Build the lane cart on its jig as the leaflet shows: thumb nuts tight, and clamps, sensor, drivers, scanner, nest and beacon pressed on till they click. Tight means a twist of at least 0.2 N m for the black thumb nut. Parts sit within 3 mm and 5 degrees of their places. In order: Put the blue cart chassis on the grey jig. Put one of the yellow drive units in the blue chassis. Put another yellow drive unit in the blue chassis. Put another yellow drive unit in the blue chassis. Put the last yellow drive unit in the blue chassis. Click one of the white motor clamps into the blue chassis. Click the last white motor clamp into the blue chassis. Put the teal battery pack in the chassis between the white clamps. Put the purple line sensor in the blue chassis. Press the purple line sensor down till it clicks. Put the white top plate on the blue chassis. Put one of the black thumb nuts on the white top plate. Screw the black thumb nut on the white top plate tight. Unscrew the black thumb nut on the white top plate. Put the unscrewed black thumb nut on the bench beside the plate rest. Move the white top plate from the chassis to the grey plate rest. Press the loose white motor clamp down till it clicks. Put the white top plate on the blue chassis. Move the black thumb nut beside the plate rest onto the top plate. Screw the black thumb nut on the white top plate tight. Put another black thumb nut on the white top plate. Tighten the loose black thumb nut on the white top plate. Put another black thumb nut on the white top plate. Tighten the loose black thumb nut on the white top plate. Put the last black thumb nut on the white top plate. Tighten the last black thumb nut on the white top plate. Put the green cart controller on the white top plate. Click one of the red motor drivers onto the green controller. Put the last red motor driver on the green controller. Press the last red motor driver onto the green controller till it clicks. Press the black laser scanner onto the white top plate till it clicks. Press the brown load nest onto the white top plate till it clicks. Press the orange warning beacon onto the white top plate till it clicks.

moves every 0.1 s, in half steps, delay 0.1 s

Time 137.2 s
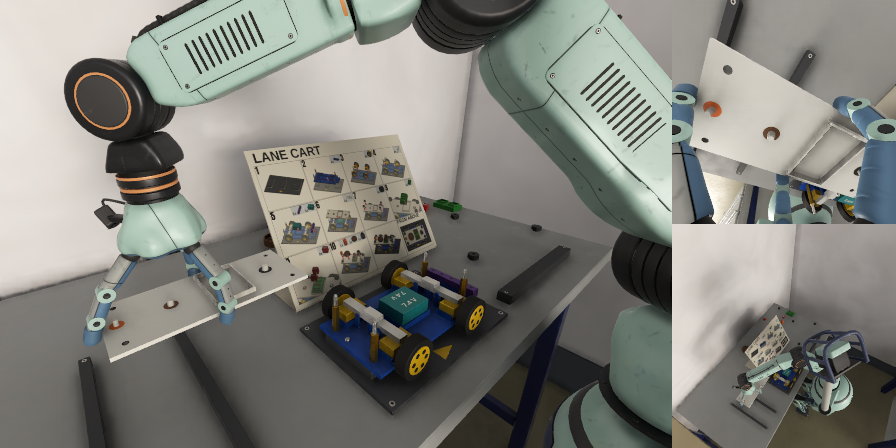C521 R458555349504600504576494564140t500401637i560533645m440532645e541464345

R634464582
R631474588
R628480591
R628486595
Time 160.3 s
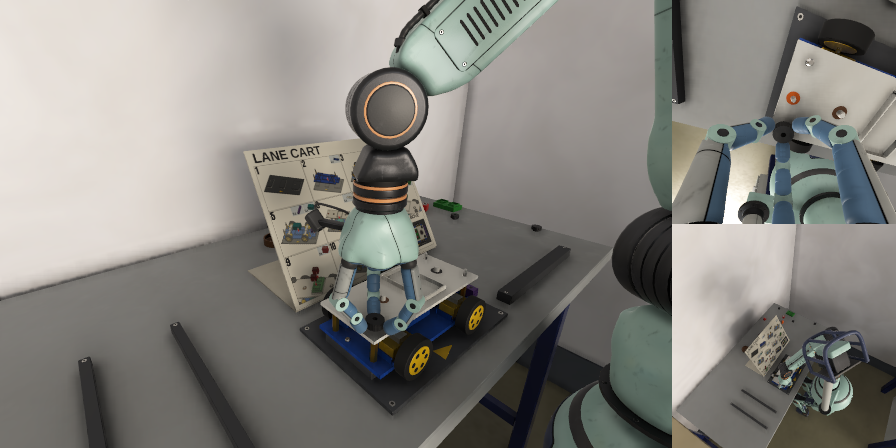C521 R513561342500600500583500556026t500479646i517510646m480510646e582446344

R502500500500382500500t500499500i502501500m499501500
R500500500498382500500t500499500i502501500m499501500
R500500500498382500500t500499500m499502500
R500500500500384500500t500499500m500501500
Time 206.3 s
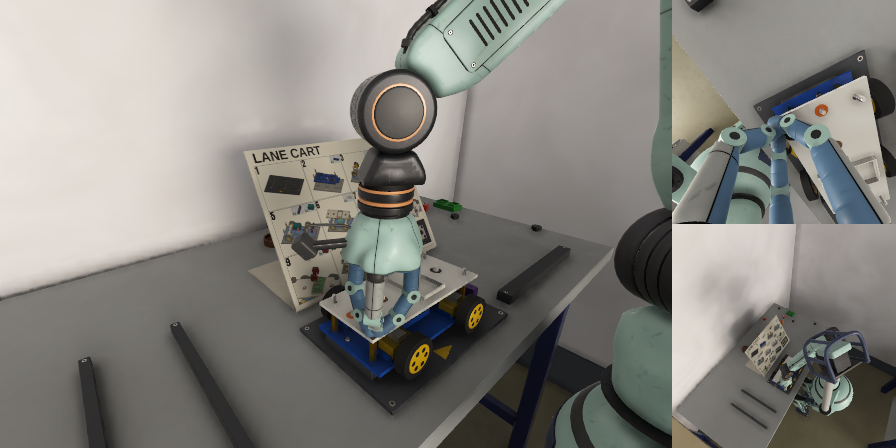C521 R514561340501600500534500594006t500492644i507484641m495495643e581446344

R489502512500530502500t500495502i496518505m501507504
R489502514502546502500t500503499i487513500m508503498
R489502514502564500500t500511494i477508491m518498490
R491504513502572500500t500519488i469502481m528492479
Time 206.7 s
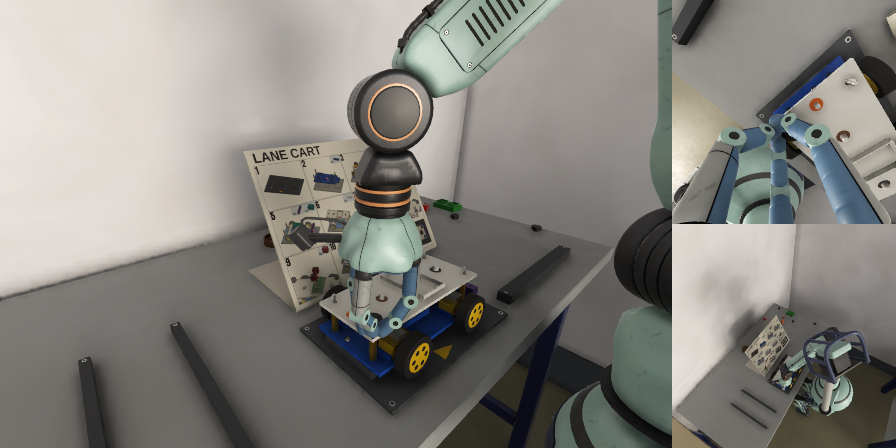C521 R513561340500600500559500581007t500490645i509485643m492497645e581446344

R493504515500572500500
R497502514500554500500t500518489i468501481
R499502514502536500500
R501502515502528500500
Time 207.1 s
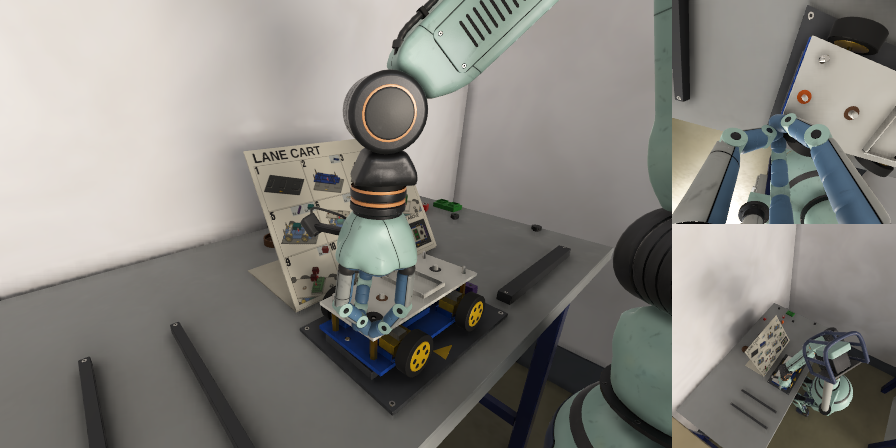C521 R512561340500600499589501546005t500493644i508485643m493496644e581446344

R501502515500526500500t500517489
R503502515500524498500
R503502515500522498500
R505502513502514498500
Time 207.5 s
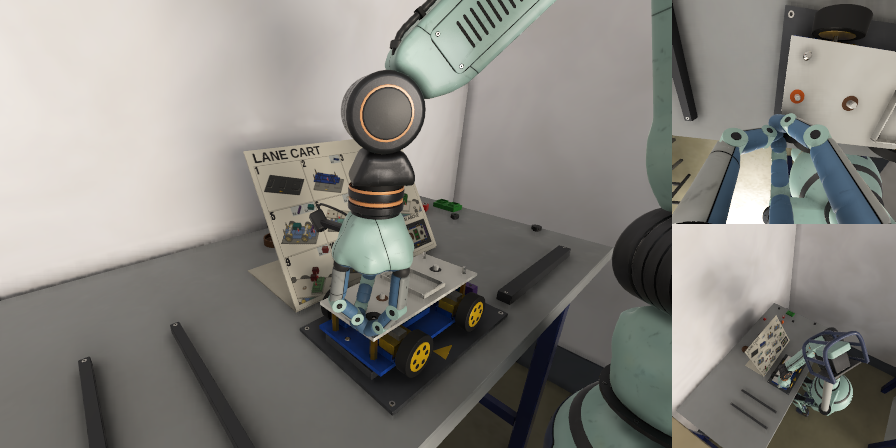C521 R511561340500600499596500528005t500493644i508485643m494496644e580446344

Rm525493482
R508500512500500500500
R508500510
hold
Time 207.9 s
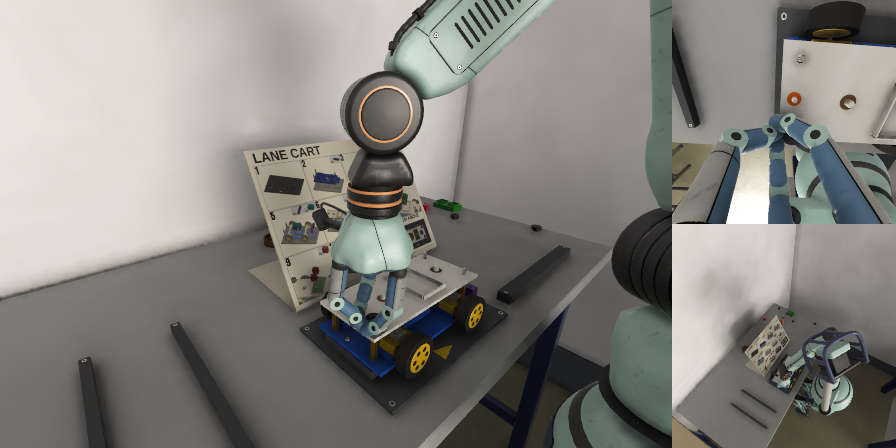C521 R511562340499600499597501524007t500493644i508485643m493494644e580446344

R502500502500500500500
Rm528495481
hold
hold
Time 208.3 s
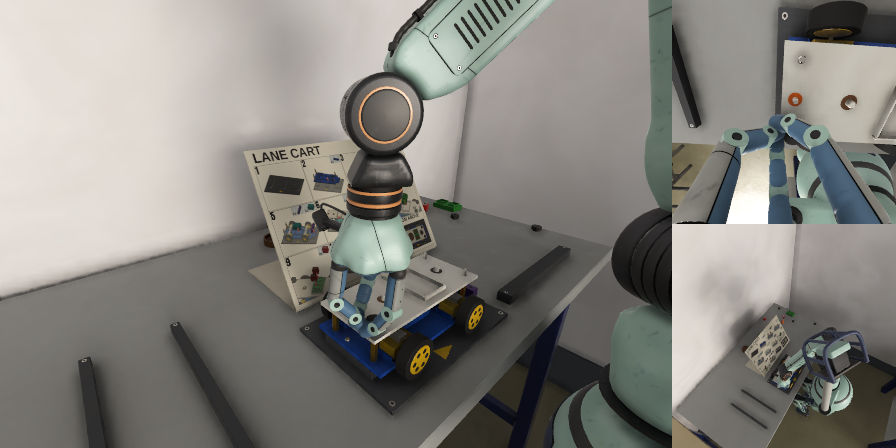C521 R511562340499600499597501523006t500494644i508485643m492494644e580446344

hold
R502500502500500500500
Ri469501481
R502498502i470501481m528495480
Rt500514489m528496480
R504498503500498500500i473500482m526494481
R507498507500494500500t500506494i481504489m518499488
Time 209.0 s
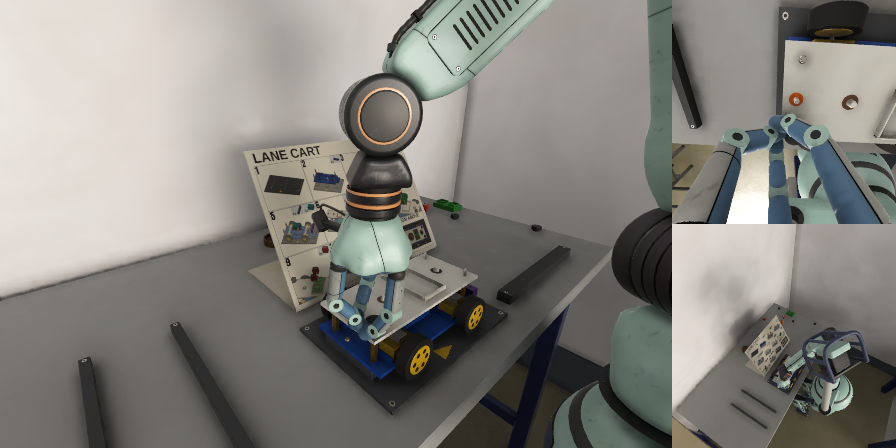C521 R510562340499600499597501523006t500495643i507485642m491494644e579446344

R512496511502488498500t500491500i500515499m500509498
R512496511502484498500t500480502i515524504m486517503
R509498508500476498500t500481503i517525505m484518504
R505498505500448500500i514517504m487516504
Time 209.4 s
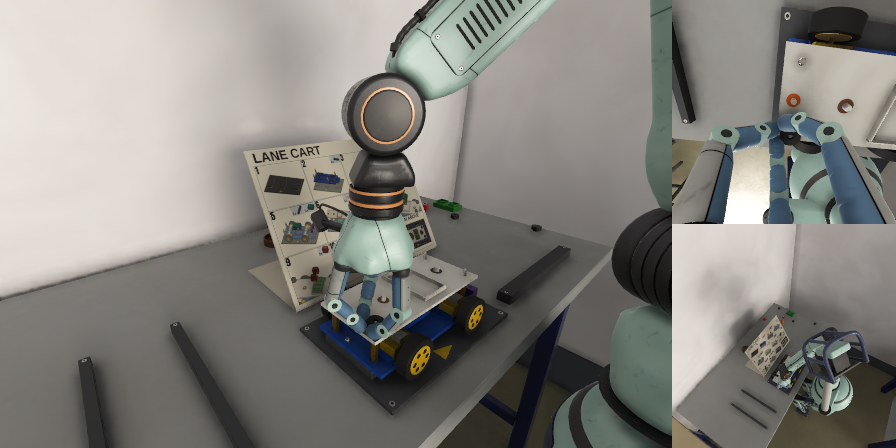C521 R512562341500600500595500531019t500482644i516498644m482500644e580446344

R502500500500420500500t500496501i507512502m495511502
R500500498500408500500i501505501m501504500
R500500498500404500500t500500501i498502501m503500500
R502500498500404500500t500501501i498500500
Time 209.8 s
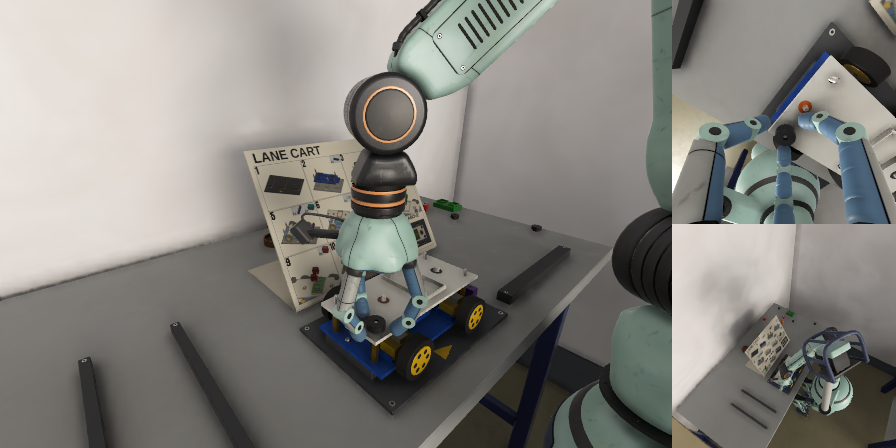C521 R512562341500600500561500579039t500474646i525513647m475515647e581446344

R502500498500402500500i498499500m502498500
R502500500500406500500t500501500
R502500500500404500500t500501500i498499500m501499500
R502500500500404500500
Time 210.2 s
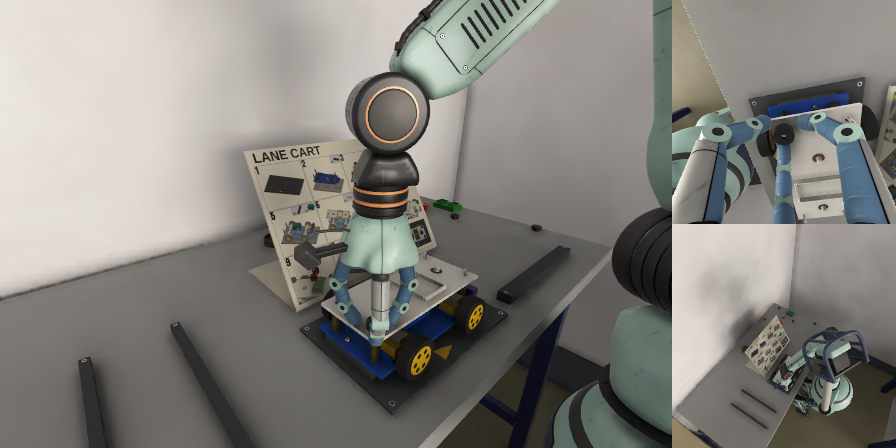C521 R513562341500600500492500600035t500475646i523512647m478513647e581446344

R500500500500412500500
R500500502500446500500m501500499
R500500502500482500500
Ri499500500m501500500
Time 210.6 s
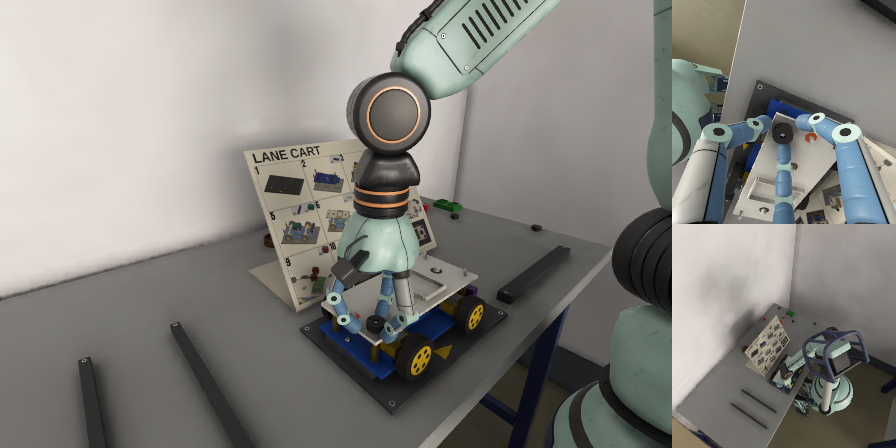C521 R513562341500600500444500583033t500475646i521512647m479512647e581446344

hold
Rt500505500i495498499m504498500
R500500500500504500500i495497500m504497500
R500500500500508500500t500505500i495497500m505497500
R500500500500510500500t500505500i496498500m504497500
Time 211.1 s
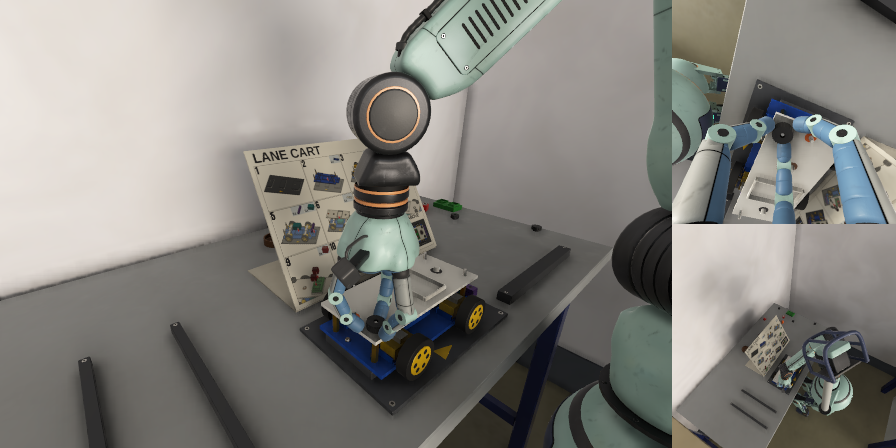C521 R513562341500600500445500584025t500480647i517510647m482510647e581446344

R500500500500510500500t500499500i495497500m501500500
R498500500500514500500t500499500i495497500
R498500500500518500500t500506498i494497497m507495497
R500500498500526500500t500515494i484492490m518489490
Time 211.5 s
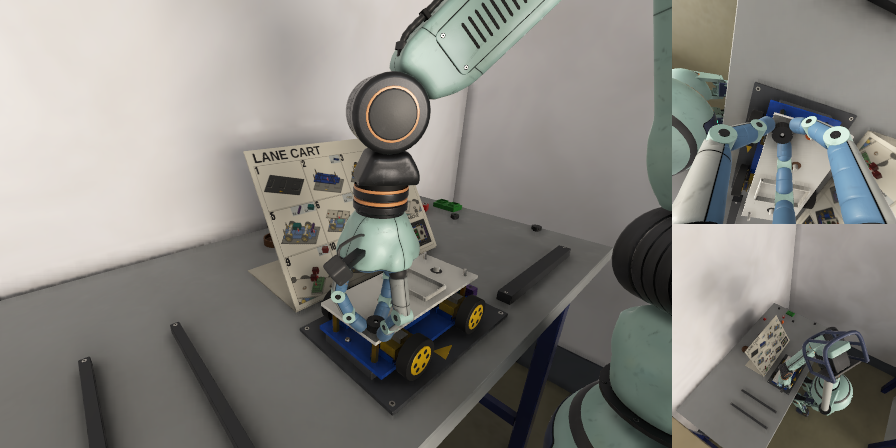C521 R513562341500600500454500589022t500479647i514507648m482511647e581446344

R500500498500534500500t500518492i481490487m522487487
R500500500500538500500m521486487
R500500500500538500500i480492488m520484487
R500500500500540500500
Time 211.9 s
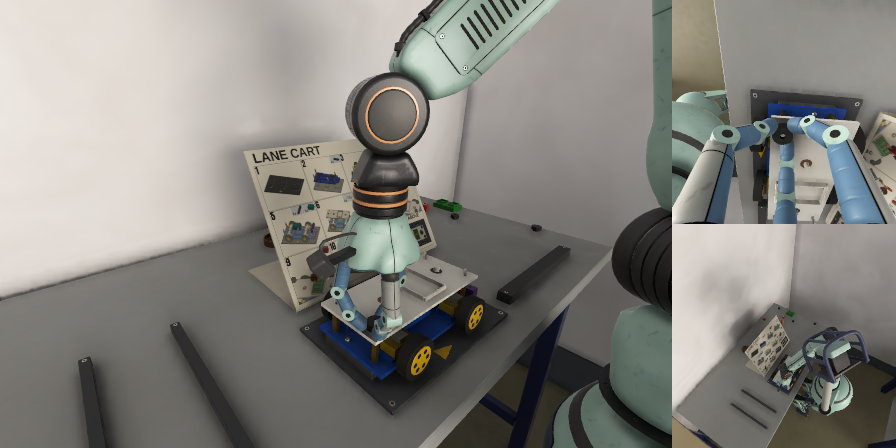C521 R513562341500600500477500597018t500483646i514505646m486513647e581446344

R498498500500540500500t500517491i477493486m520480485
R498498498500540500500t500519490i473493484m521477483
R500500498500538500500t500521488i471494481m522474480
R500498500500528500500i471495482m521473480
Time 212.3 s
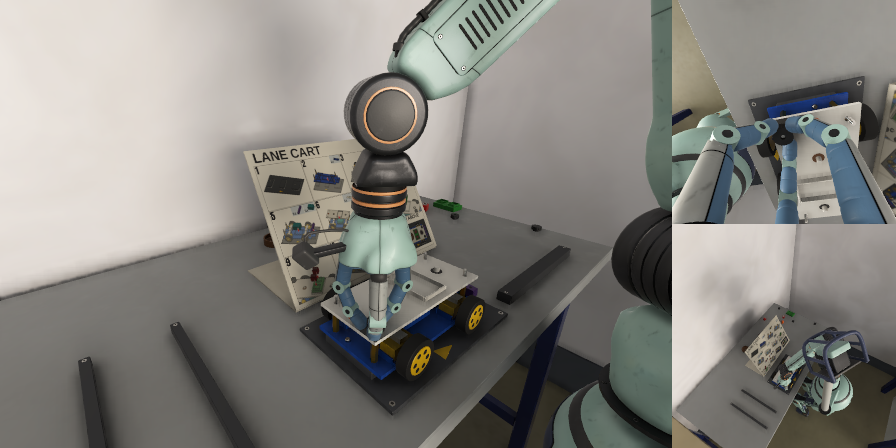C521 R512562341500600500507500600017t500484646i513502645m488516646e581446344

R502498498500518500500i472496483m520471480
R504498499500514500500i473497484
R505498497500514500500i473498484m519469480
R505498497500514500500
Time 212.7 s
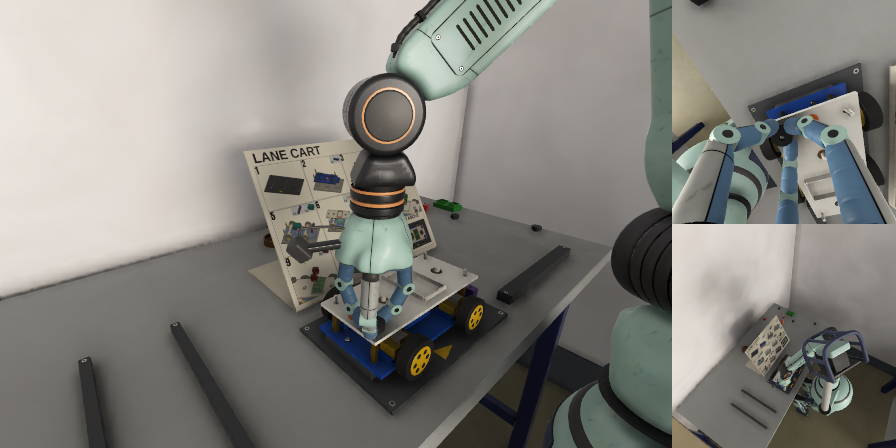C521 R512562342500600500521500598016t500484646i512502644m489516646e580446344

R505498497500512500500t501520489i473499485m518467480
R503498496500512500500
R503498496500514500500t501520488i473501485m517465479
R505498497500514500500
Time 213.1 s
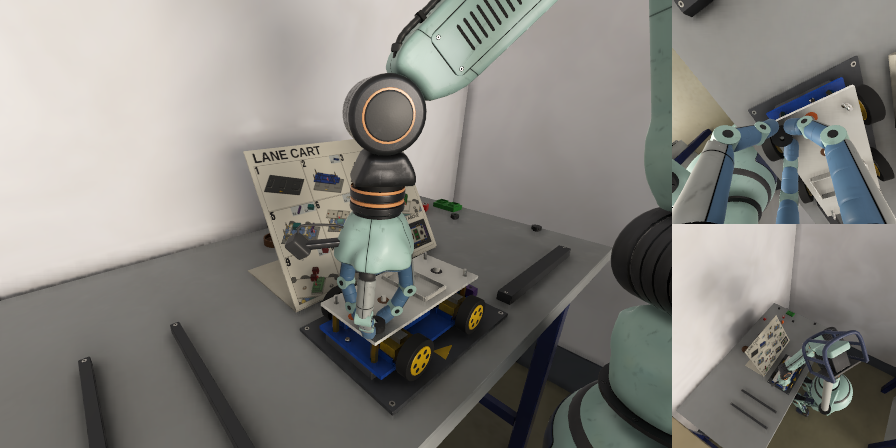C521 R512562342500600500530500595015t500484646i511502644m490517646e581446344

R500500498500494500500t501520488i474503486m516463479
hold
Rt501520489i477503488
Rt501520489
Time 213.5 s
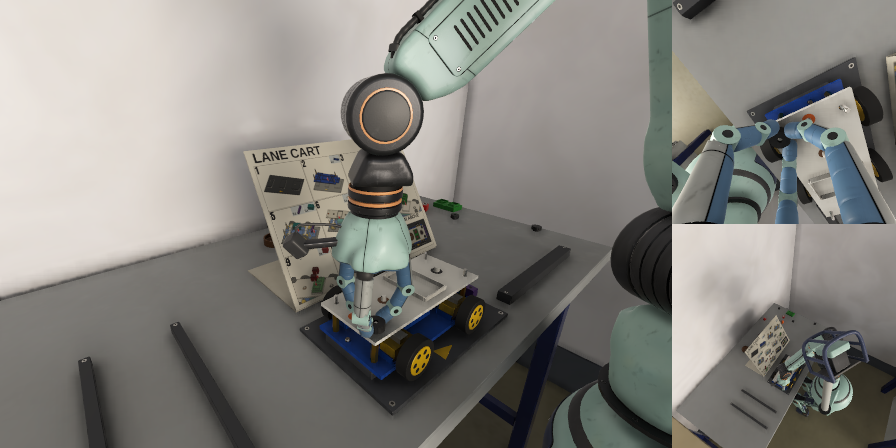C521 R511562342499600500529500596013t500485645i508505643m487516646e580446344

hold
R507500495500508500500t501520488i479502489m518464478
R507500497498526498500
R507500497498538498500
R507500497500542500500t501520488i479503489
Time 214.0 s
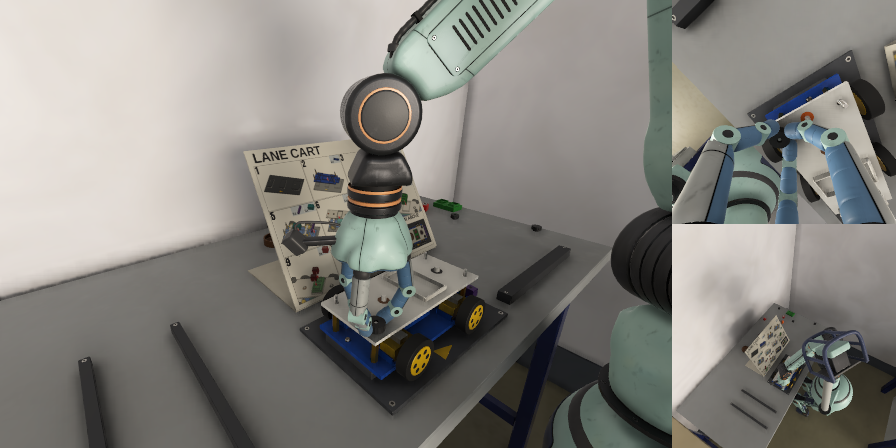C521 R511562342500600500541500591014t500485645i505509643m488516646e580446344

R505500497500542500500t501520488i484496491
R503500496500542500500t501521488i491491494
R503500496500536500500t501522488i493489494
R501500496500526500500
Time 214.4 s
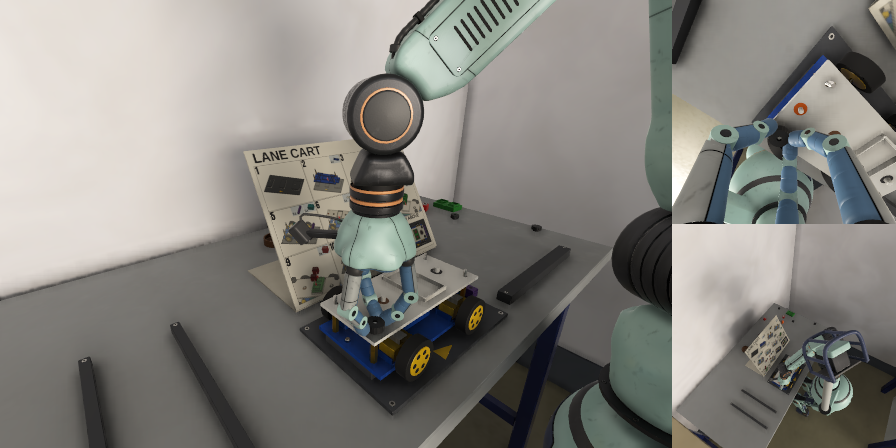C521 R512562343500600500566500575016t500482646i501514643m491514645e580446344

R501500496500518500500
R501500494500516500500t501523487i491489494m514466480
R502500492500514500500t501522488i489486490m512468482
R500498492500514498500
